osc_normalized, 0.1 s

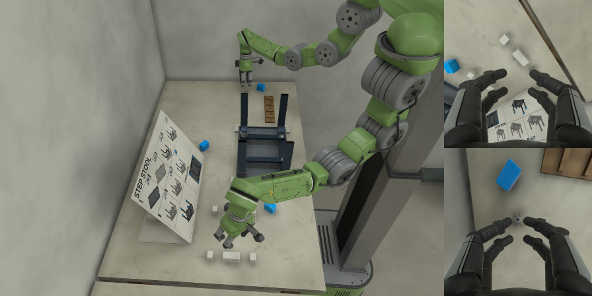R 466 -548 914, 0 0 -100, -17 99 0, 18, tips 18 -17 146, 18 17 147, -18 17 146, -18 -17 147. L 468 402 1003, 13 -11 -99, 67 74 0, 37, tips 18 26 146, 18 -27 146, -18 -26 146, -18 27 146. Base. Camera 425 891 1874, 9 -70 -71, -100 -9 -4

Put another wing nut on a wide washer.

[-0.003, -0.002, -0.037, 0.000, -0.006, 0.021, 0.70, 0.000, -0.006, 0.000, 0.000, 0.011, -0.001, 0.000, 0.000, 0.000, 0.000, -0.006, 0.000, 0.000, 0.000, 0.000, 0.000, 0.000, 0.000, 0.42, 0.000, 0.000, 0.000, 0.000, 0.000, 0.000, 0.000, 0.000, 0.000, 0.000, 0.000, 0.000, 0.000, 0.000, 0.000]
